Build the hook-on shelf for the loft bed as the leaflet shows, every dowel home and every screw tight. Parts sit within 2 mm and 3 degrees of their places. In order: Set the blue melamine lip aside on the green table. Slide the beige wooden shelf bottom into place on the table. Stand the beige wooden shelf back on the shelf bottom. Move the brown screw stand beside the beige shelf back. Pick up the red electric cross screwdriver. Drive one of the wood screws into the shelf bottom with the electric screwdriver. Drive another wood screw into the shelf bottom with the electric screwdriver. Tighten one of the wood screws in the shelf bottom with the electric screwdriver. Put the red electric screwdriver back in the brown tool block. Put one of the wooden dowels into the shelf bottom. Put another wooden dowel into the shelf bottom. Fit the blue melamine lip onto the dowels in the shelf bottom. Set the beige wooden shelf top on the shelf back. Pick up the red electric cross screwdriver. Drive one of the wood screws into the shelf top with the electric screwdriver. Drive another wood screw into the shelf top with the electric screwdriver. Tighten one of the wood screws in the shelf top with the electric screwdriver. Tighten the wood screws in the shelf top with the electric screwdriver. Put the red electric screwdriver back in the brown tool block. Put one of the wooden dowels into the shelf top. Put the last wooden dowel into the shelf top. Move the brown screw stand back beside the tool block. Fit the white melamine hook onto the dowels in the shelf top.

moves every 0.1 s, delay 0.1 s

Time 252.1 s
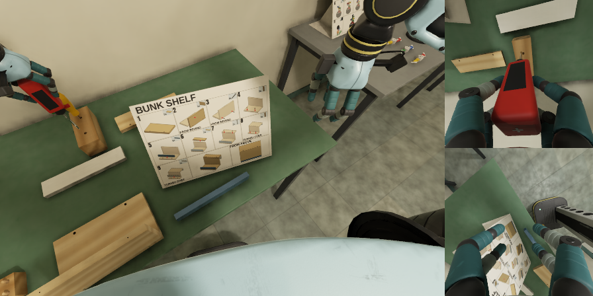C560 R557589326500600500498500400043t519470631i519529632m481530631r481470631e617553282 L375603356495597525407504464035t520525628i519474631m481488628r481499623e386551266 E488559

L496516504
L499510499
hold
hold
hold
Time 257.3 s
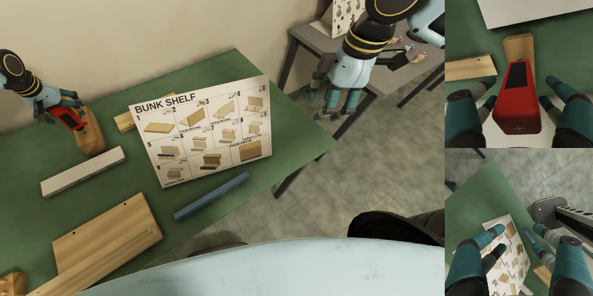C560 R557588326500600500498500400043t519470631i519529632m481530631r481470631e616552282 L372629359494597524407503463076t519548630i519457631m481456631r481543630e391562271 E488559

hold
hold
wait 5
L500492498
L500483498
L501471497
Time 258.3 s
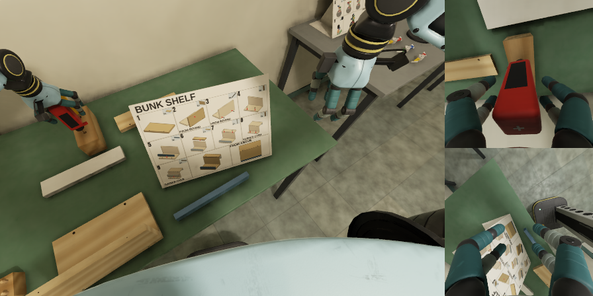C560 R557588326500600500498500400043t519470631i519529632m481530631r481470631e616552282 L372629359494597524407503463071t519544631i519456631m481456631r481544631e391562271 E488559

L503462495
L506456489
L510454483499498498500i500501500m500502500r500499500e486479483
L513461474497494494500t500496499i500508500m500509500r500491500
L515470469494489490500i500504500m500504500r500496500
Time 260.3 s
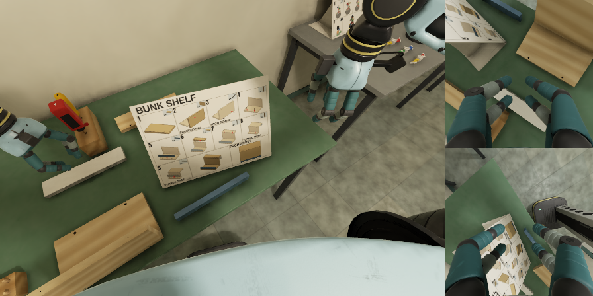C559 R557590327500600500498500400043t519470631i519529632m481530631r481470631e616553283 L401620309537593492459509409019t519517631i519482631m481482631r481518631e373558238 E488559

L513543507491491495500t500491497i500513495m500513495r500487495
L508527506t500506503i500493504m500493504r500508504
L504513502
Li500491503
Lr500504501
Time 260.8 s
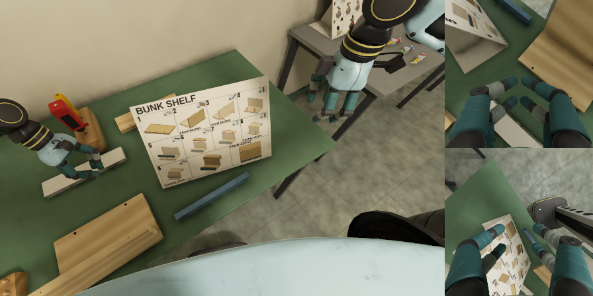C560 R557590326500600500498500400043t519470631i519529632m481530631r481470631e617553282 L407637311545588486470500405009t519514630i519489630m481488630r481512630e376563246 E488559

L500499499500500500500i500498500
Lm500499500
hold
hold
hold
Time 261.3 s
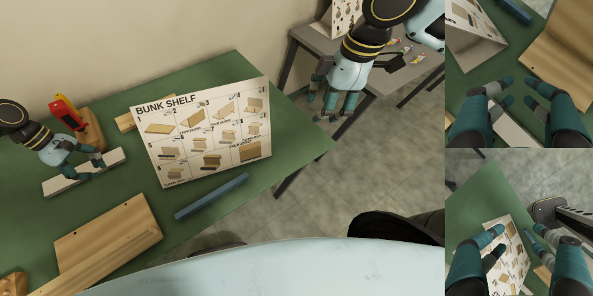C560 R557590327500600500498500400043t519470631i519529632m481530631r481470631e617553282 L407637311545588486470500404015t519516631i519484631m481484631r481516631e376563246 E488559

B500501501
B496507509
L500500499 B489519525
B481533543
B475544557
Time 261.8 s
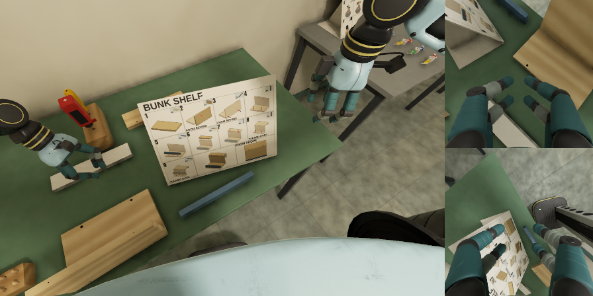C560 R556591326499600500498500400043t519470631i519529632m481530631r481470631e614552280 L405636310544588485470499405015t519516631i519484631m481484631r481516631e373563244 E488559

B471551567
B468553571
B469551568
B473545559
B480535547
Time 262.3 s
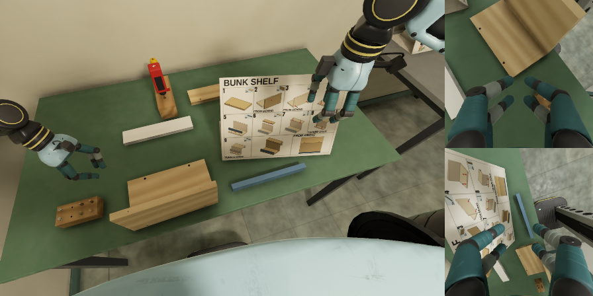C559 R557589326501600500498500400043t519470631i519529632m481530631r481470631e622553282 L407637311545588486470500404015t519516631i519484631m481484631r481516631e380563250 E488559

B487522530
hold
hold
hold
hold
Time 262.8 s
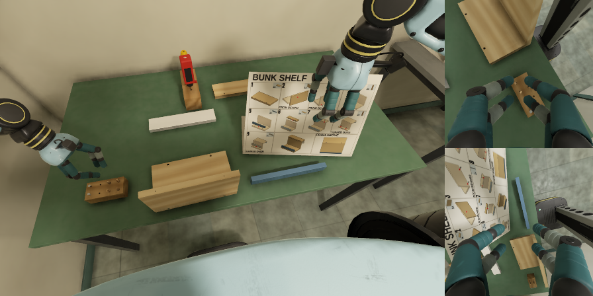C560 R557590327500600500498500400043t519470631i519529632m481530631r481470631e616553282 L407637311545588486470499405015t519516631i519484631m481484631r481516631e376563246 E488559

hold
hold
hold
hold
hold
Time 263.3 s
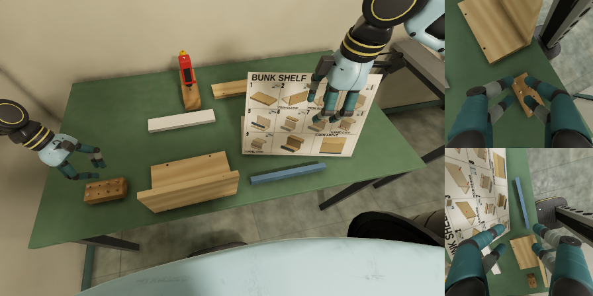C559 R557590327500600500498500400043t519470631i519529632m481530631r481470631e617553283 L407637311545588486470500404015t519516631i519484631m481484631r481516631e376563246 E488559

hold
hold
hold
L506508499
L513517500
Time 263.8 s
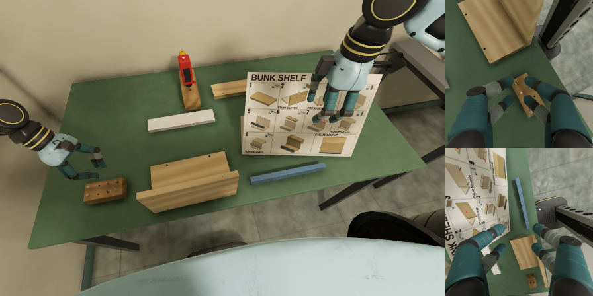C559 R557590327500600500498500400043t519470631i519529632m481530631r481470631e617553282 L407637311545588486470500404015t519516631i519484631m481484631r481516631e376563246 E488559

L520529500
L522535499
L517535499
L510530499501499500500
L504522499
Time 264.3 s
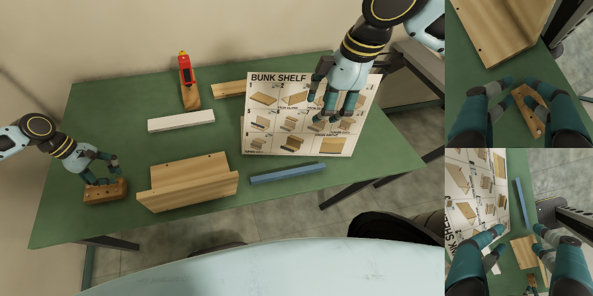C560 R557590327500600500498500400043t519470631i519529632m481530631r481470631e616553282 L414649311545588485470499405016t519516631i519484631m481484631r481516631e378567250 E488559

L502516498
L501509499
L500505499
hold
L500500499
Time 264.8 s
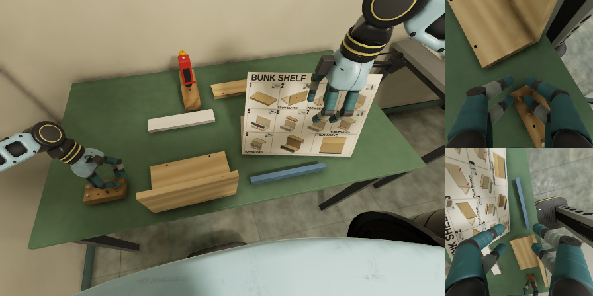C560 R557590327500600500498500400043t519470631i519529632m481530631r481470631e617553282 L415655311545588486471500404016t519516631i519484631m481484631r481516631e379570251 E488559

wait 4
L500499500
hold
L500500500
hold
L500500499
hold
hold
L499500499
L499502498
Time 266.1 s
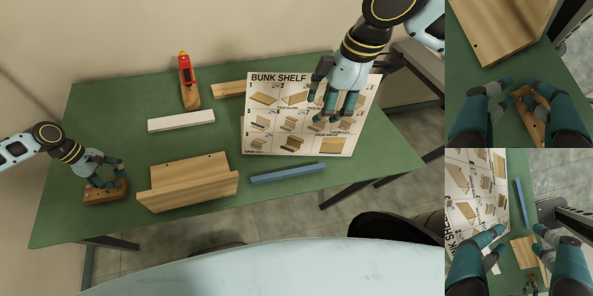C559 R557590327500600500498500400043t519470631i519529632m481530631r481470631e617553282 L415655311545588486471500404016t519516631i519484631m481484631r481516631e379570251 E488559

L498504498
L499506498
L499506498
L499506498
L499505498
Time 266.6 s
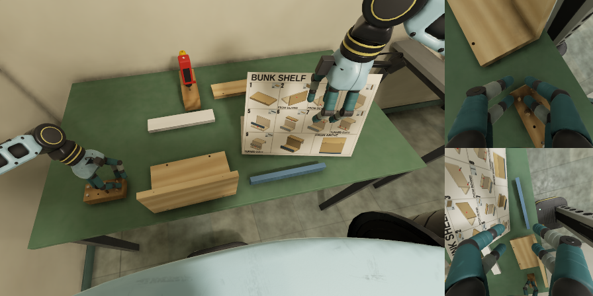C560 R557590327500600500498500400043t519470631i519529632m481530631r481470631e617553282 L414657311545588486471500404016t519516631i519484631m481484631r481516631e380571251 E488559

L500504498
L500502498
hold
hold
hold
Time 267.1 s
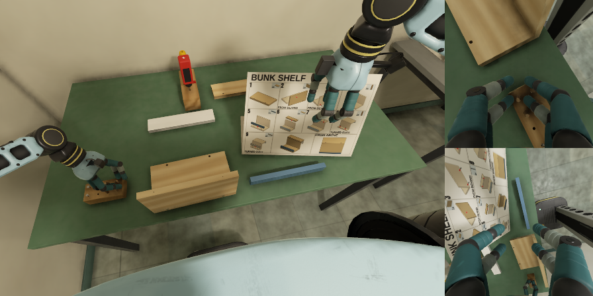C559 R557590327500600500498500400043t519470631i519529632m481530631r481470631e616553282 L414658310545588486471500404016t519516631i519484631m481484631r481516631e380572252 E488559

hold
hold
hold
L501501499r500501501
hold
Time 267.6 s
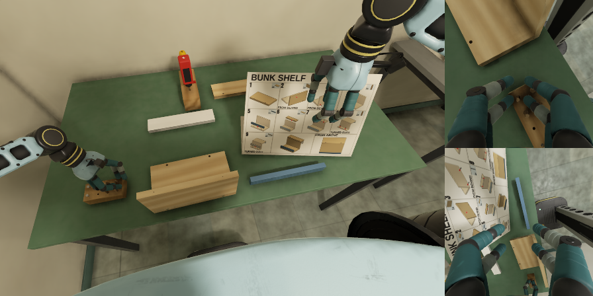C559 R557590327500600500498500400043t519470631i519529632m481530631r481470631e616553282 L414658310545588486471500404016t519516631i519484631m481484631r481516631e380572252 E488559

hold
hold
Lr500502501
Lt500495500i500504500m500505500r500496500
hold
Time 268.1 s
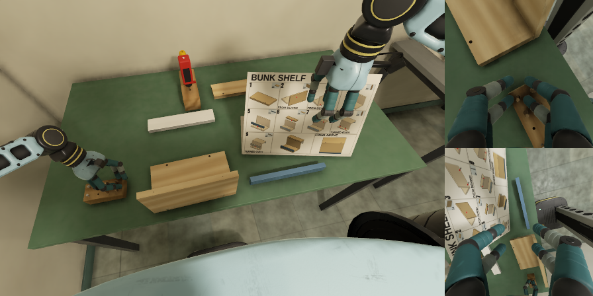C559 R557590327500600500498500400043t519470631i519529632m481530631r481470631e616553283 L414658310545588486471500404014t519515631i519485631m481484631r481515631e380572252 E488559

Lt500495500i500505500m500501500r500495500
Lt500495500i500505500r500495500
Lt500495500i500505500r500495500
Lt500495500i500505500r500495500
Lt500496500i500505500r500495500
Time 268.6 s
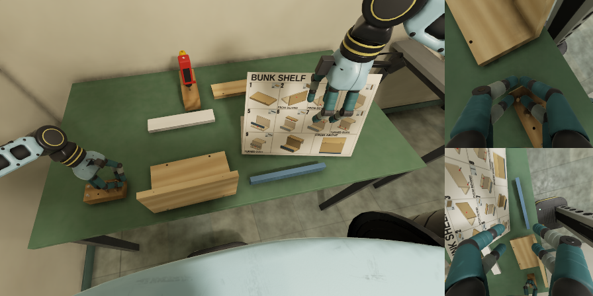C559 R557590327500600500498500400043t519470631i519529632m481530631r481470631e616553283 L414658311545588486471500404000t518508631i519492631m481484632r481510631e380572252 E488559

Lr500495500
Lt500497498i500503498m500505498r500497498
Lt500498498i500503498
hold
Lr500498499
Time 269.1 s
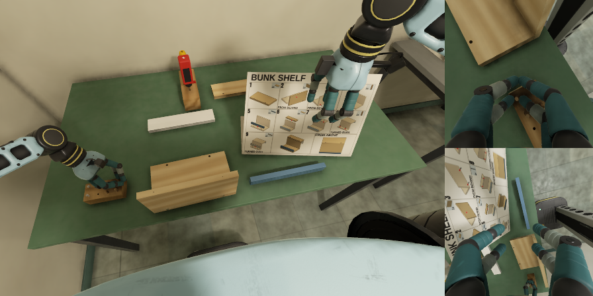C559 R557590327500600500498500400043t519470631i519529632m481530631r481470631e616553283 L414658311545588486471500404000t518506631i519493631m481485631r481508631e380572252 E488559

Lm500504499
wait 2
L500499499
L500496498
L500489498
L501482499
L501479499e497489498
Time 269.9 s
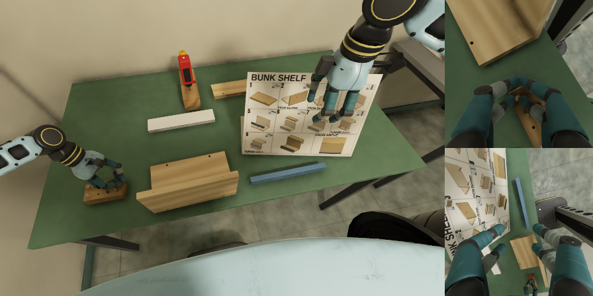C560 R557590327500600500498500400043t519470631i519529632m481530631r481470631e617553282 L414657310545588486471500404000t518506631i519493631m481487631r481508630e380571251 E488559

L501480499
L500485499
hold
hold
hold
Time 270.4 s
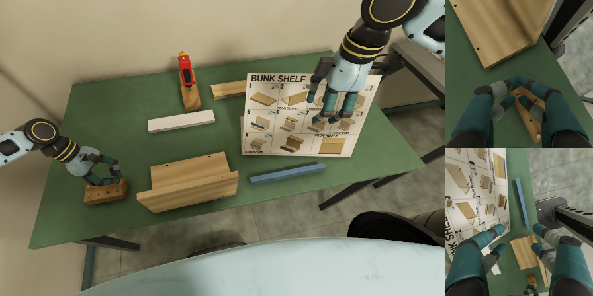C559 R557591327500600500498500400043t519470631i519529632m481530631r481470631e617553282 L414651310545588486471500404000t518506631i519493631m481487631r481508630e378568250 E488559

L499502499502500498500
L498504499504500496500
L497508498507500494500
L498510498508500494500
L498512497507500495500
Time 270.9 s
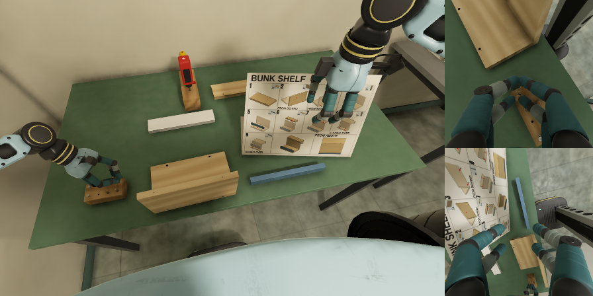C560 R557591327500600500498500400043t519470631i519529632m481530631r481470631e617553282 L413653310549587490471506404000t518506631i519493631m481487631r481508630e378569248 E488559

L498511498505500496500
L499511498503500497500
L500510498502500498500
L501508498
L500506498
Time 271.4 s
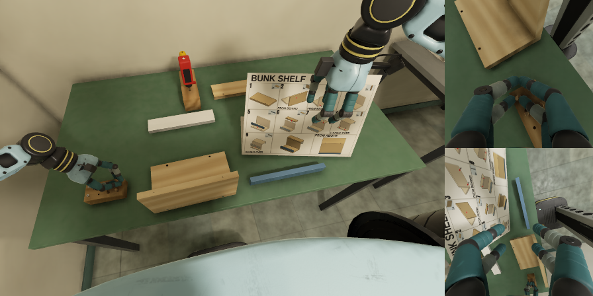C559 R557591327500600500498500400043t519470631i519529632m481530631r481470631e617553282 L413657310554584495471513405000t518506631i519493631m481487631r481508630e378572246 E488559

L500503499
hold
hold
hold
hold
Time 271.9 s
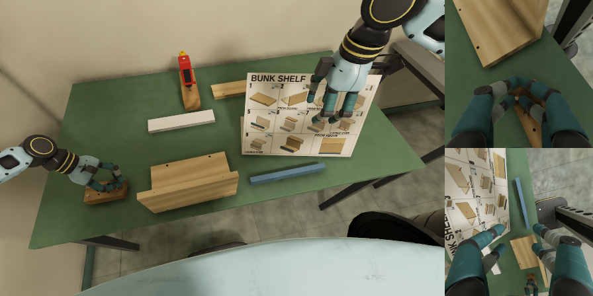C559 R557591327500600500498500400043t519470631i519529632m481530631r481470631e617553282 L413659310554584496471513405000t518506631i519493631m481487631r481508630e378572246 E488559

hold
hold
hold
hold
Lt500499500i500501500r500499500
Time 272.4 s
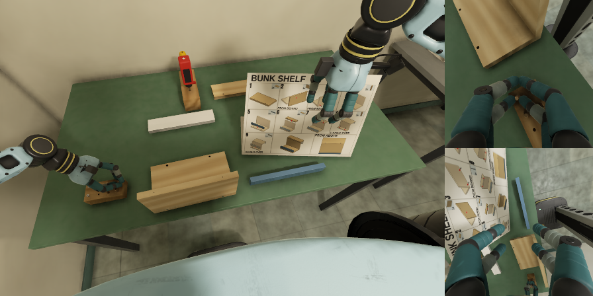C559 R557591327500600500498500400043t519470631i519529632m481530631r481470631e617553282 L413659310554584496471513405000t518506631i519493631m481487631r481508630e378572246 E488559

Lt500504500i500496500m500499500r500504500
Lt500509500i500492500m500498500r500507500
Lt500509500i500492500m500497500r500508501
Lr500508501
Lr500507501
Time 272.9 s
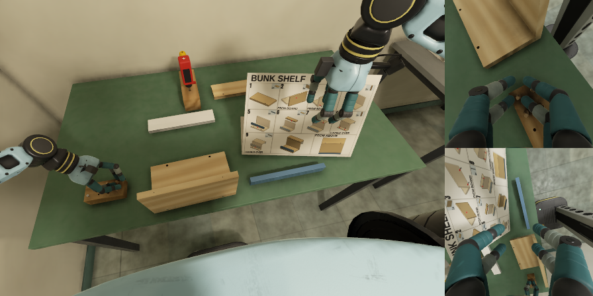C559 R557591327500600500498500400043t519470631i519529632m481530631r481470631e617553282 L413659310554584496471513405013t519515631i519486631m481485631r481512630e378572246 E488559

Lr500507501
hold
L501501500498500502500r500506502
L502501500495500505500
L504502501492500507500
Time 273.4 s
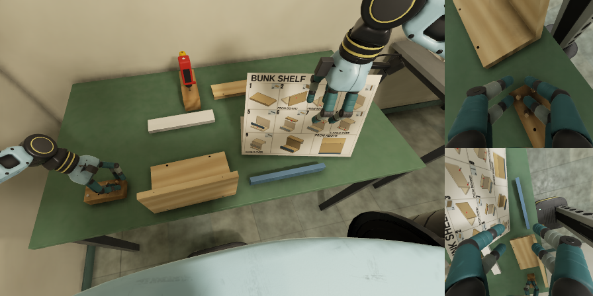C559 R557591327500600500498500400043t519470631i519529632m481530631r481470631e617553282 L413659310553585495471512405016t519516631i519484631m481484631r481515630e378572247 E488559

L505502502491499508500
L504502501492499506500r500505502
hold
hold
hold
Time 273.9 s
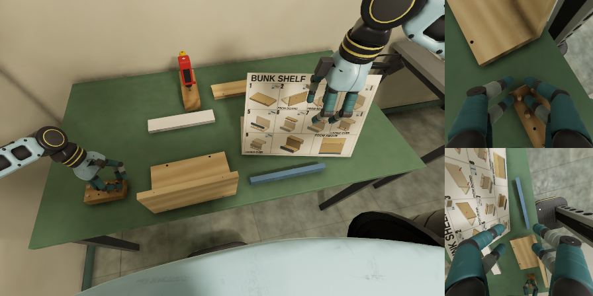C560 R557591327500600500498500400043t519470631i519529632m481530631r481470631e616553282 L414659311545588486472500404016t519516631i519484631m481484631r481517631e380572252 E488559

L502502498r500503502
L503503498
hold
Lr500503501
L502503498
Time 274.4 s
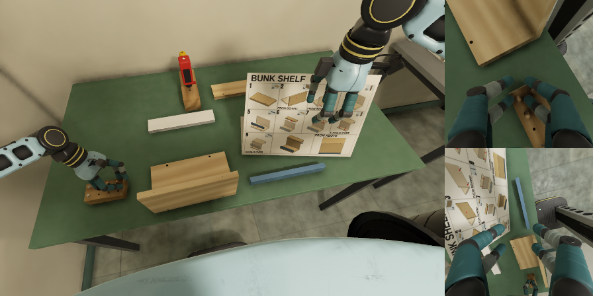C559 R557591327500600500498500400043t519470631i519529632m481530631r481470631e617553283 L414659311545588486472500404016t519516631i519484631m481484631r481517631e380572252 E488559

Lr500503501
hold
Lr500502502
hold
L502503498
L502504498
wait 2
L502501498
L502499498
L502498498
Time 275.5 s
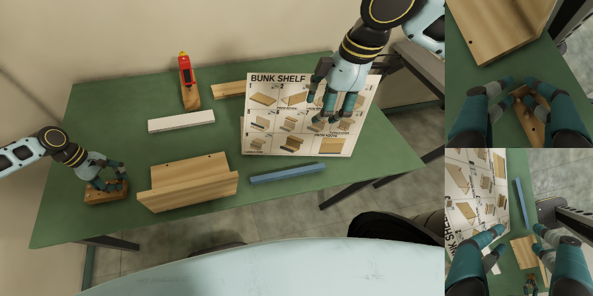C559 R557591327500600500498500400043t519470631i519529632m481530631r481470631e616553283 L414659310545588486472499404016t519516631i519484631m481484631r481516631e380572252 E488559

hold
hold
L501499498r500501500
hold
Lr500499499
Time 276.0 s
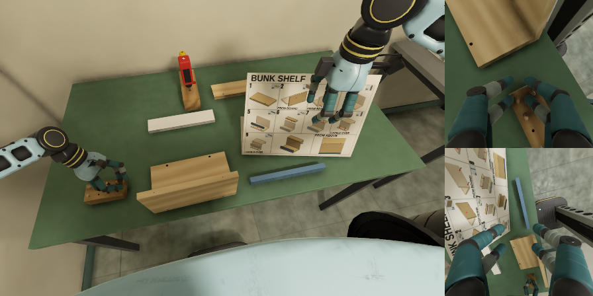C559 R557590327500600500498500400043t519470631i519529632m481530631r481470631e617553282 L415659310545588486472500404016t519516631i519484631m481484631r481518633e380572251 E488559

Lr500498499
hold
Lr500499499
L500500500
L499500500
hold
L499500500
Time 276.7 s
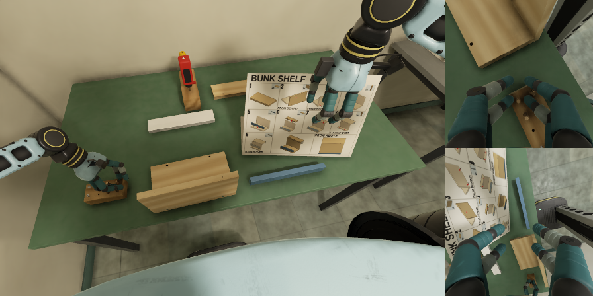C559 R557591327500600500498500400043t519470631i519529632m481530631r481470631e617553282 L415659310545588486472500404016t519516631i519484631m481484631r481516631e380572251 E488559

hold
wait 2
Lt500495500i500505500m500504500r500495500
hold
Lt500495500i500505500m500504500
Lt500495500i500505500m500504500r500495500
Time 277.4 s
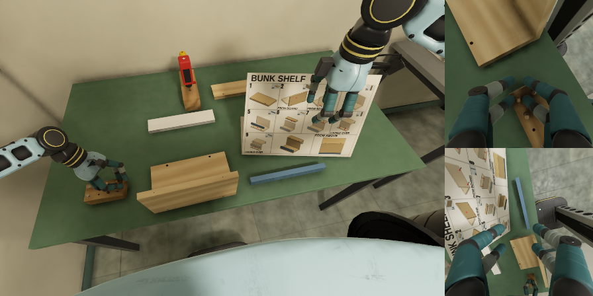C559 R557591327500600500498500400043t519470631i519529632m481530631r481470631e617553282 L414659310545588486472500404009t519513631i519487631m481486631r481513631e380572251 E488559

Lt500495500i500505500m500504500r500495500
Lt500495500i500505500m500504500r500495500
Lt500499499i500502499m500501499r500498499
Lt500499499i500502498m500503498r500497498
hold
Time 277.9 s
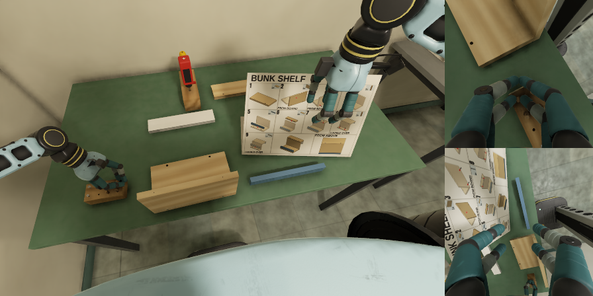C559 R557591327500600500498500400043t519470631i519529632m481530631r481470631e617553282 L414659310545588486472500404000t518507631i519493631m481488631r481510632e380572251 E488559

Li500502499
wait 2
L500496499
L500493499m500503499
L500487499
L500482499
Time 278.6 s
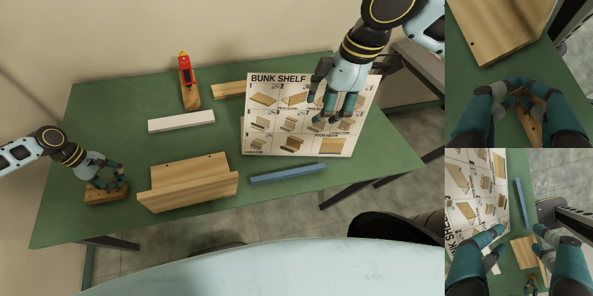C560 R557591327500600500498500400043t519470631i519529632m481530631r481470631e617553282 L414658310545588486472500404000t519507631i519493630m481489631r481510631e380572251 E488559

L500479499
L500481499
L500487499
hold
hold
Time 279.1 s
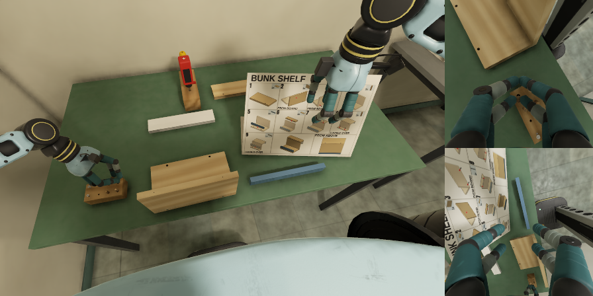C559 R557591327500600500498500400043t519470631i519529632m481530631r481470631e617553282 L414651310545588487472500404000t518507631i519493630m481489631r481510631e378569249 E488559

hold
L512500503e502498508
L525500507
L544499513
L556497517
L564498518501500500500
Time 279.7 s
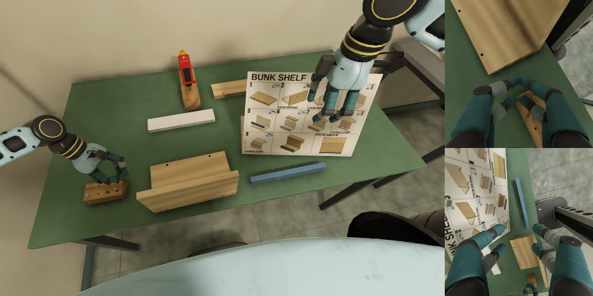C559 R557589327500600500498500400043t519470631i519529632m481530631r481470631e617552283 L421650312545588486472500404000t518507631i519493630m481489631r481510631e379568253 E488559

L566498517e521506533
L566500518
L566501519501500499500
L566503521
L566503522e538509537
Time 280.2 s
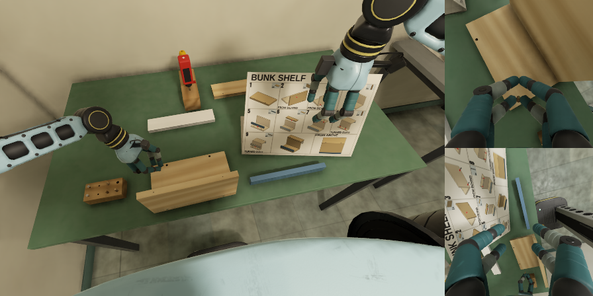C560 R557590327500600500498500400043t519470631i519529632m481530631r481470631e616553282 L448650320545588486471500404000t518507631i519493630m481489631r481510631e388571266 E488559

L567502523501500499500
L567500523502500499500
L567500524e551508531
L564502525502500498500
L551507524
